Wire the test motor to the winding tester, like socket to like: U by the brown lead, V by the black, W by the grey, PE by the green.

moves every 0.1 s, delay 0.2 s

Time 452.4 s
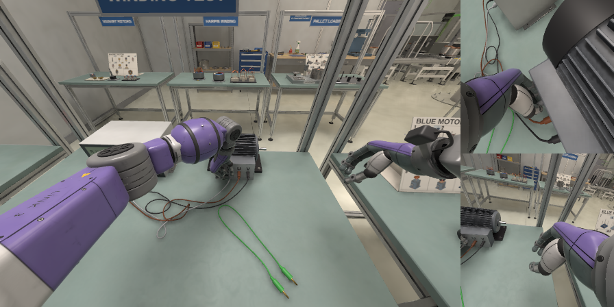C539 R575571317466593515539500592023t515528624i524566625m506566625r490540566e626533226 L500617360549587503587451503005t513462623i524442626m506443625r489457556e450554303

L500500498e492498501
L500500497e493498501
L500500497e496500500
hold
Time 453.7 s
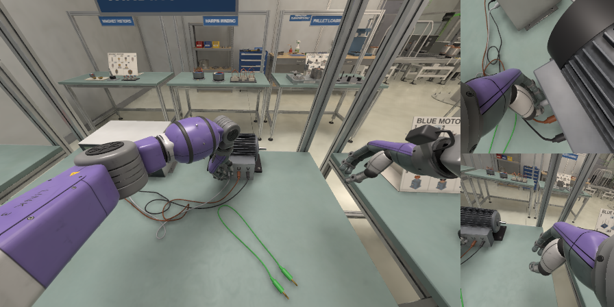C539 R575571317466593515539500592023t515528624i524566625m506566625r490540566e626533226 L498614358550587504587450502016t515468624i525437625m506437625r490460564e445553303

L505484470501523505500
L511489468501527505500e492491500
L514493470501528506500e498491501
L516496471502529506500e501494501
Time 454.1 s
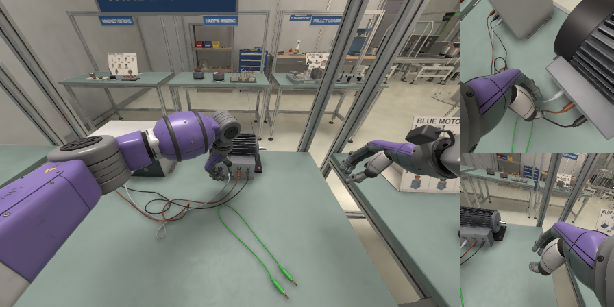C539 R575571317466593515539500592023t515528624i524566625m506566625r490540566e626533226 L498606347545589494587455481023t515472625i524434625m506434625r490460566e437549302

L518499471503530505500e503496501
L518499473504530504500e504495502
L517500474504530504500
L516501475504530504500
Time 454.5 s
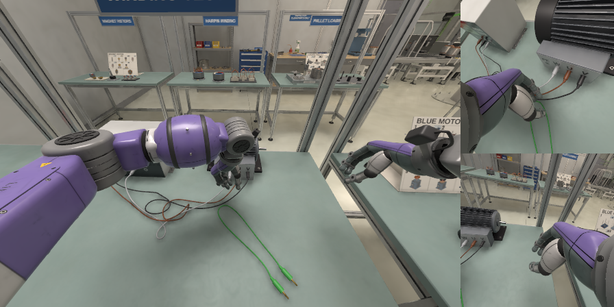C539 R575571317466593515539500592023t515528624i524566625m506566625r490540566e626533226 L504605334531593481574463444023t515472625i524434625m506434625r490460566e437547303

L517500476505530503500
L517501475505529502500
L517501475506529502500e504495501
L517501474506530501500e504494501
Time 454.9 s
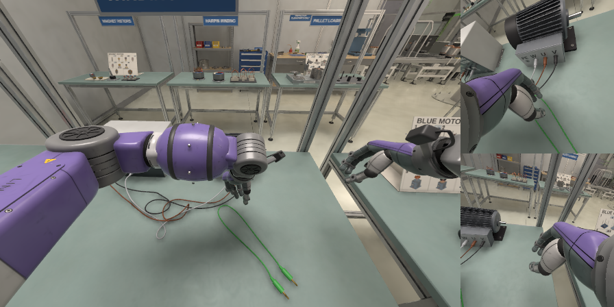C539 R575571317466593515539500592023t515528624i524566625m506566625r490540566e626533226 L511605322515596477542473413023t515472625i524434625m506434625r490460566e439545304

L516501474506530500500e502496501
L516501474506529499500e502498501
L517500473505529498500e502498500
L518501472505530498500e503499500
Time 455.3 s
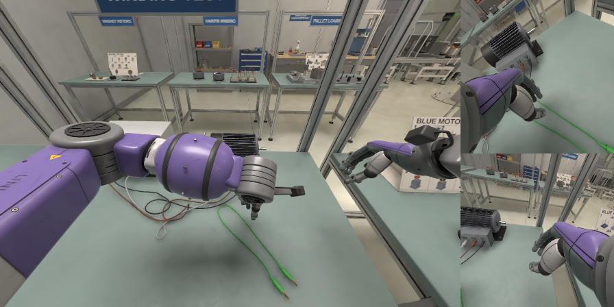C539 R575571317466593515539500592023t515528624i524566625m506566625r490540566e626533226 L518605311503598482498482402023t515472625i524434625m506434625r490460566e441543304

L518502471505529497500e504501500
L517503470505527497500e505502501
L518505468504526496500e508504500
L517507471503523496500
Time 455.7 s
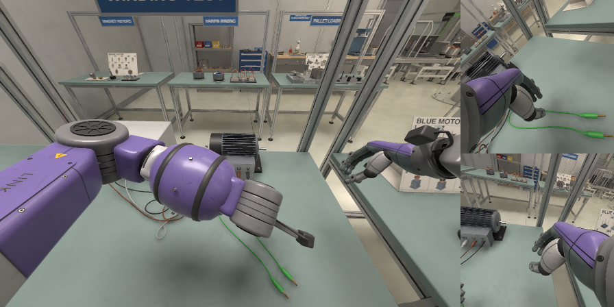C539 R575571317466593515540500592023t515528624i524566625m506566625r490540566e626533226 L525606299500600490455491411023t515472625i524434625m506434625r490460566e442543304

L512509479502518497500
L507511488501512498500
L503509495501506499500
L501505499
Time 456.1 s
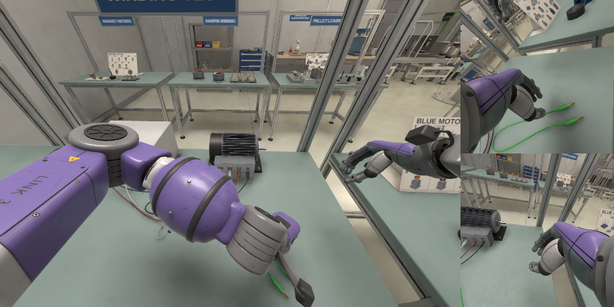C539 R575571317466593515539500592023t515528624i524566625m506566625r490540566e626533226 L532609287502600495427498432023t515472625i524434625m506434625r490460566e445545304

L500503500
hold
L500501500500500500500
hold
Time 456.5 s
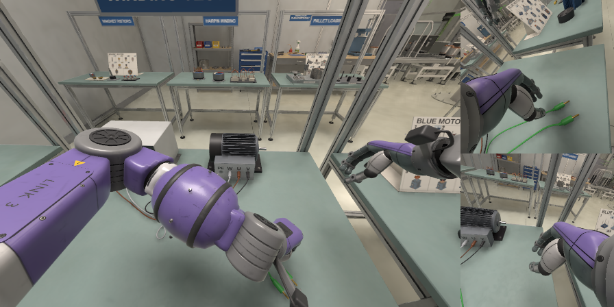C539 R575571317466593515540500592023t515528624i524566625m506566625r490540566e626533226 L533612286503600496423500436023t515472625i524434625m506434625r490460566e446547304

hold
hold
L504509496500501499500
L508519492
L510526491e513519496
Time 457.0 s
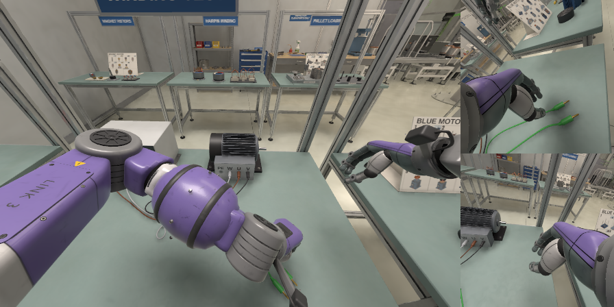C539 R575571317466593515539500592023t515528624i524566625m506566625r490540566e626533226 L533612286503600496423500436023t515472625i524434625m506434625r490460566e446547304

L509528492e512519496
L505524495e506517496
L501518498499500500500e502513496
L500510500e500506498
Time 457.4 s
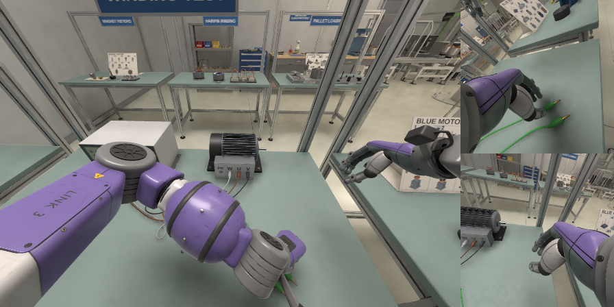C539 R575571317466593515540500592023t515528624i524566625m506566625r490540566e626533226 L537622283503600496423500437023t515472625i524434625m506434625r490460566e450555302

L500505500
L500502500
hold
hold
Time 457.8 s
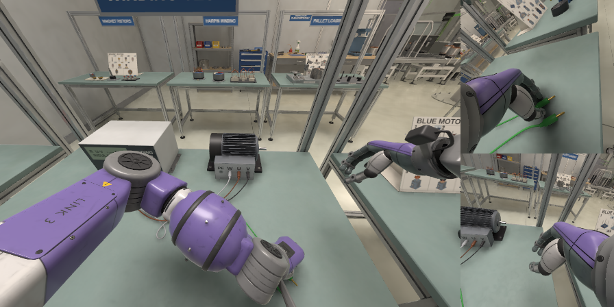C539 R575571317466593515539500592023t515528624i524566625m506566625r490540566e626533226 L537627282503600495423500437023t515472625i524434625m506434625r490460566e451559301

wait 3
Lt500496500i500502500m500503500
Lt500493500i500504500m500505500
Li500504500
Lt500494500i500504500m500505500
Lt500495500i500504500m500505500
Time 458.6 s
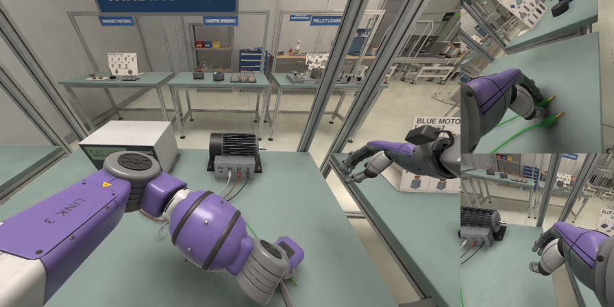C539 R575571317466593515540500592023t515528624i524566625m506566625r490540566e626533226 L537628282503600496423500437016t515468625i524437625m506437625r490460566e451559301

Lt500495500i500504500
L500501500t500499499i500499500m500505500
Lt500496498i500501499m500501499
Lt500491497i499504499m500502499r500500499
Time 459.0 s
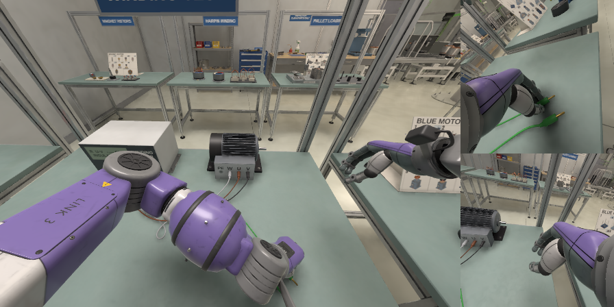C539 R575571317466593515540500592023t515528624i524566625m506566625r490540566e626533226 L537627282503600496423500437009t515464625i524440626m506442625r490460566e451559301

Lt501486495i499506498m500504497r500500497
L500501500t501485495i499507498
Lt501487496m500505498r500500497
Lr500500497
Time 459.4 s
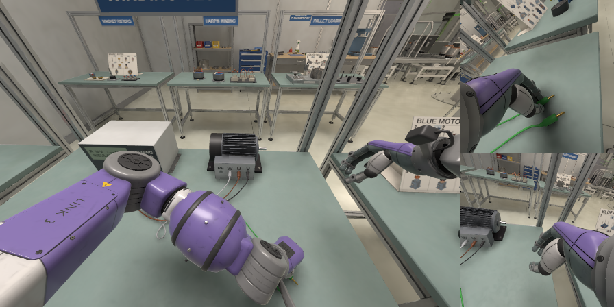C539 R575571317466593515539500592023t515528624i524566625m506566625r490540566e626533226 L537628282503600496423500437007t515463624i524440625m506442625r490460564e451559301

hold
L500502500r500500497
hold
Lr500499497
hold
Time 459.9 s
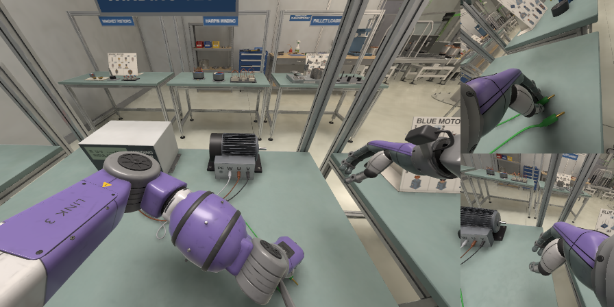C539 R575571317466593515539500592023t515528624i524566625m506566625r490540566e626533226 L537628282503600496423500437006t515463624i524440625m506442625r490460560e451559301

hold
L501491499500499500500r500499498
L502479498500497500500
L503469499499491501500e509486504
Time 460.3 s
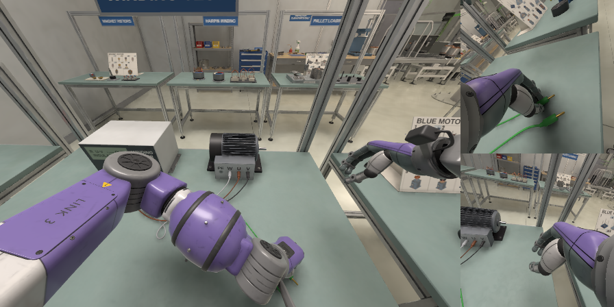C539 R575571317466593515539500592023t515528624i524566625m506566625r490540566e626533226 L537627282503600496423500436006t515463624i524440625m506442625r490459557e451559301

L501464500498483503500e515484504
L495465506496477504500e512486503
L488470514495473504500e505489503
L483479520495472504500
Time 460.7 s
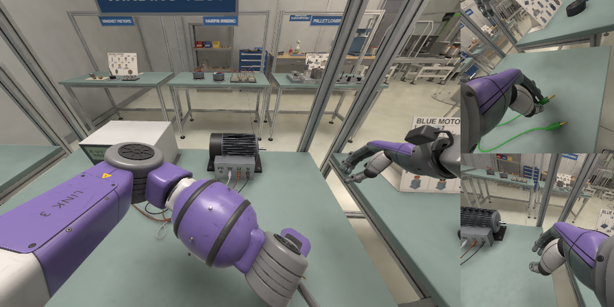C539 R575571317466593515539500592023t515528624i524566625m506566625r490540566e626533226 L537614282502600494436496423006t515462624i524440625m507442625r490458556e454554303

L479486524495470504500m499506497r500499500
L478494525495470503500
L478498526494469502500e489503499
L479501525494470501500e489503499
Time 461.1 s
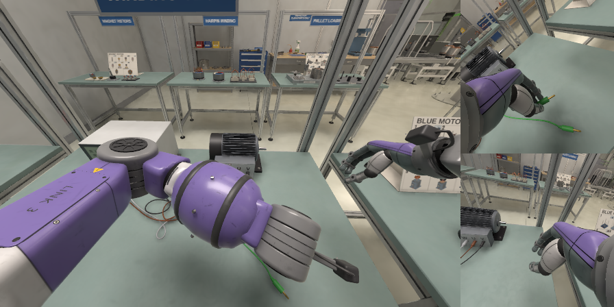C539 R575571317466593515539500592023t515528624i524566625m506566625r490540566e626533226 L530605290501599486475487404006t515462624i524440625m506442625r490457556e454551303

L479503523494471501500e490498500
L479503523493470500500e489493501
L480502523494470499500e488489501
L479503523494470499500e487491501
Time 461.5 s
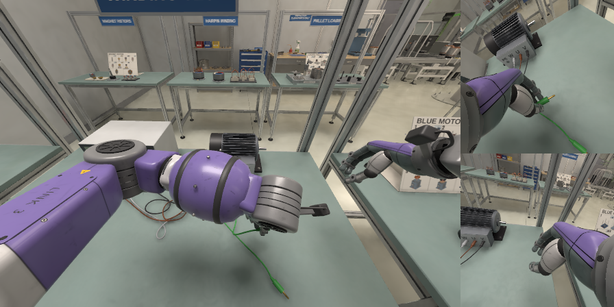C539 R575571317466593515540500592023t515528624i524566625m506566625r490540566e626533226 L520606301509597478521477405006t515462624i524440625m506442625r490457556e448552303

L479502523495470498500e485498499
L478503523495469497500e483504497
L478503522495470496500
L477503522496471496500
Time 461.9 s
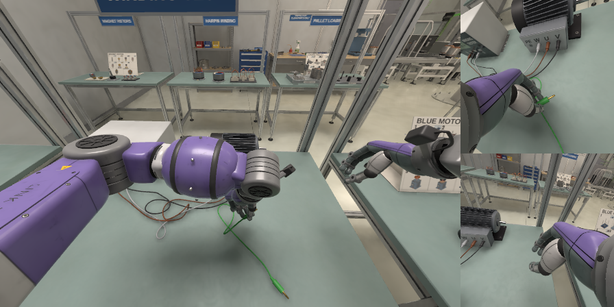C539 R575571317466593515539500592023t515528624i524566625m506566625r490540566e626533226 L512606311523595477560468427006t515462624i524440625m506442625r490457556e442550303

L477503524496471496500
L476503524497471495500
L475503525498472495500
L474504526498473495500e482502494
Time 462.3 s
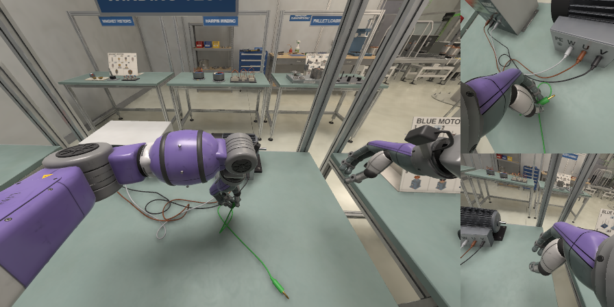C539 R575571317466593515539500592023t515528624i524566625m506566625r490540566e626533226 L502608322538591484583459463006t515463624i524440625m506442625r490457556e434553301

L476503525499477495500e484500495
L480502521500482496500
L486502515500489498500
L492501509500494499500
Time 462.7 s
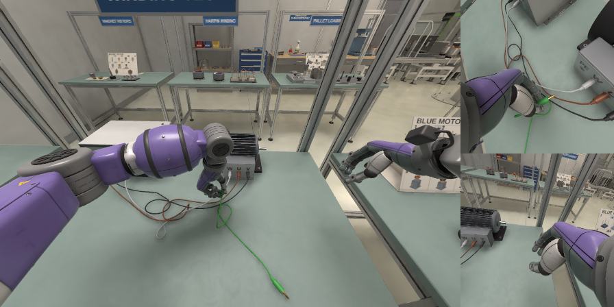C539 R575571317466593515540500592023t515528624i524566625m506566625r490540566e626533226 L492609333548588499588452497006t515462624i524440625m506442625r490457556e426554298

L496501504
L499500502501499500500
hold
L500500500500500500500
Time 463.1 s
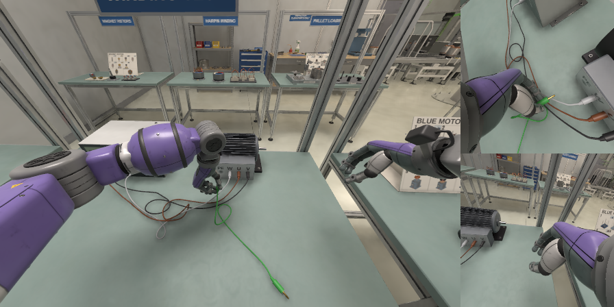C539 R575571317466593515539500592023t515528624i524566625m506566625r490540566e626533226 L488609337550587503587450505006t515462624i524440625m506442625r490457556e424554297

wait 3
Lt502488496i498508497
hold
hold
L500505509501501500500t502485495i499509497m500507497
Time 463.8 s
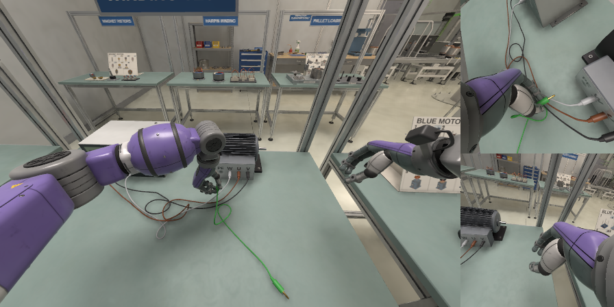C539 R575571317466593515539500592023t515528624i524566625m506566625r490540566e626533226 L488609337550587503587450505006t515463624i524440625m506442625r490457556e424554297

L501511518502503500500t502484494
L502514522503504500500
L501513523503504499500
L501510522503503499500
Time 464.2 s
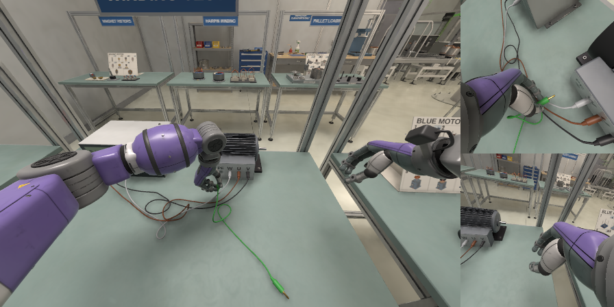C539 R575571317466593515540500592023t515528624i524566625m506566625r490540566e626533226 L489612342550587503587450501006t515462624i524441625m506443625r490457556e426555298

L501507518
L501504510
L500501503
hold
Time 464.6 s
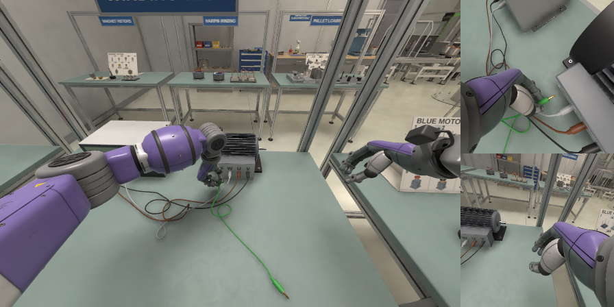C539 R575571317466593515540500592023t515528624i524566625m506566625r490540566e626533226 L489616351551586504586450497006t515462624i524440625m506443625r490457556e431556299

hold
L500500503
L500501507
L501500508
L500500507
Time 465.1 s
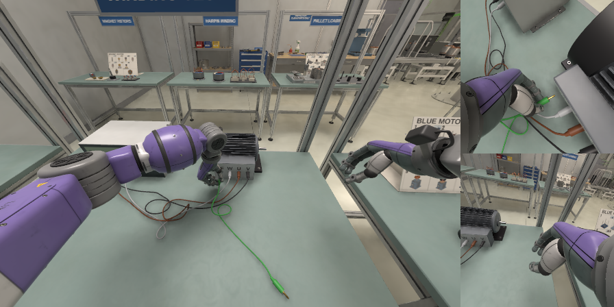C539 R575571317466593515539500592023t515528624i524566625m506566625r490540566e626533226 L489617352551586504586450497006t515462624i524440625m506443625r490457556e431556299

L500500506
L500500505
L500499504
L501499504
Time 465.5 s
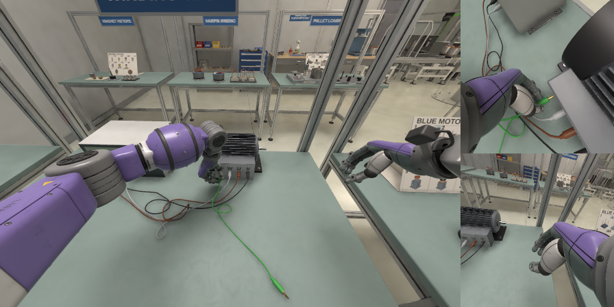C539 R575571317466593515540500592023t515528624i524566625m506566625r490540566e626533226 L489617355551586504586449497006t515462624i524440625m506443625r490457556e434556300

L501499505
L500499505
L500499504
hold
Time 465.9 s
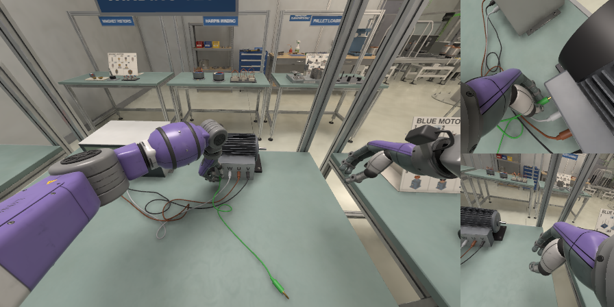C539 R575571317466593515540500592023t515528624i524566625m506566625r490540566e626533226 L490617357551586504586450497006t515462624i524440625m506443625r490457556e435556301

hold
L501500505t503482493i498511496m499509495
L501499507t504481493i498512496m499510495
L502499507
L502499507m500509496
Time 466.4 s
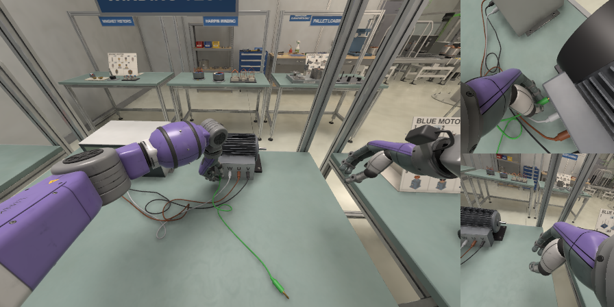C539 R575571317466593515540500592023t515528624i524566625m506566625r490540566e626533226 L490617358550586504586450497006t515462624i524441625m506443624r490457556e436556301

L502498508e507494503
L502498509
L503498510501500500500
L503498510t503479491i498510496m500509496
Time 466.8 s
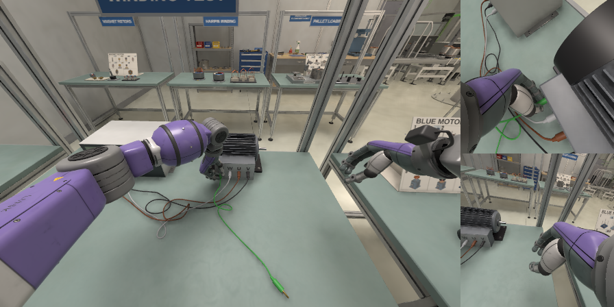C539 R575571317466593515540500592023t515528624i524566625m506566625r490540566e626533226 L490617360550586503587450497005t514462624i524441625m506443625r490457556e438555302

L503498508
hold
hold
Lt504481492i499512496
hold
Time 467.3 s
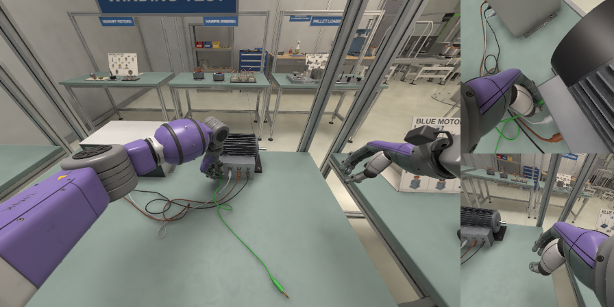C539 R575571317466593515539500592023t515528624i524566625m506566625r490540566e626533226 L490617361550587503587450498005t513461624i523440625m506442625r490457556e440554302

L501499503
L500500500
L500500498
L499500497
hold
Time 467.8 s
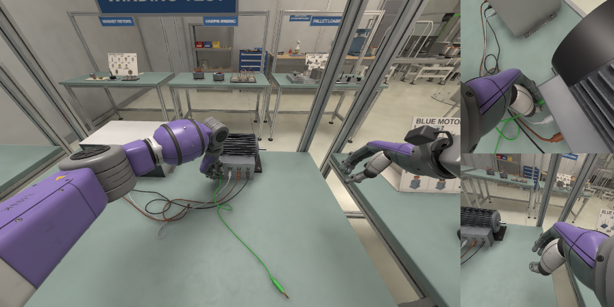C539 R575571317466593515539500592023t515528624i524566625m506566625r490540566e626533226 L490617360550587504587450497005t514461624i524440625m506442625r490457556e439554302

hold
Li497511497
L499499498t501487495i498507498m500505497r500501502
L498498498t500501499i499500499m500498499r500501505
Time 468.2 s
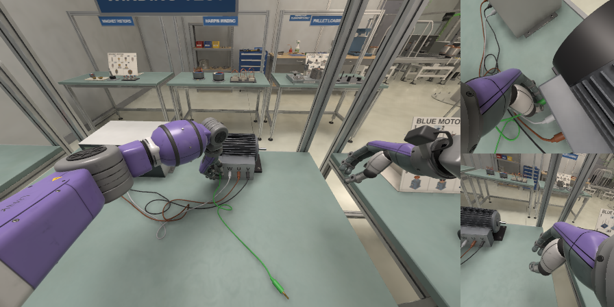C539 R575571317466593515540500592023t515528624i524566625m506566625r490540566e626533226 L490617359550586504586450497005t516461624i525440625m506442625r490457556e438555301

L497496498t499510500i500495499m500493500r500504507
L495491496t499512501i500494500m500491501r500502507
L494485492500502500500m500493501r500501506
L496481483500509502500t500504501
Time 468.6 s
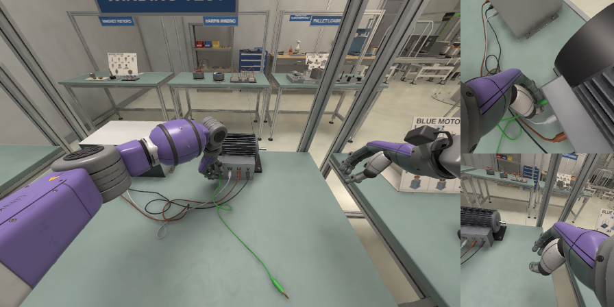C539 R575571317466593515539500592023t515528624i524566625m506566625r490540566e626533226 L489615359550586504587450497012t515465623i524438625m506438624r490460562e437554301

L499479474500516504500t500501500
L505483467501522505500
L512489465501526505500m500501500e490491499
L516494467501527506500
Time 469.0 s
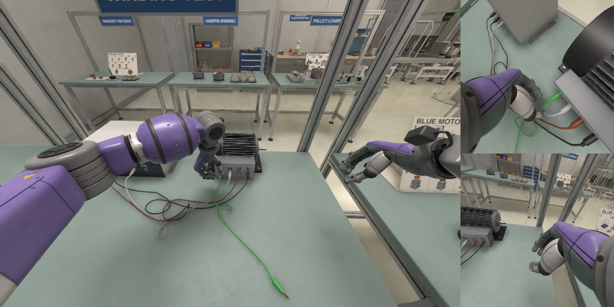C539 R575571317466593515539500592023t515528624i524566625m506566625r490540566e626533226 L488607350547588497587453482024t515472625i524434626m506434625r490460566e430551300

L517496468502528506500
L518498470503529505500
L518500471503529505500
L518501471504529504500
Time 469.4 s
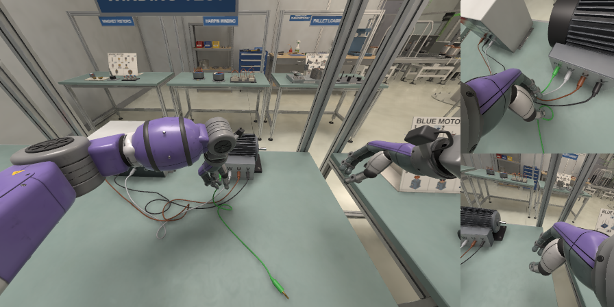C539 R575571317466593515539500592023t515528624i524566625m506566625r490540566e626533226 L494604334534592483575462445023t515472624i524434626m506434625r490460566e427549300

L518501472505530504500e504495503
L518501472505530503500e505494503
L518500472505530502500e505496502
L518500472506530502500e505497502
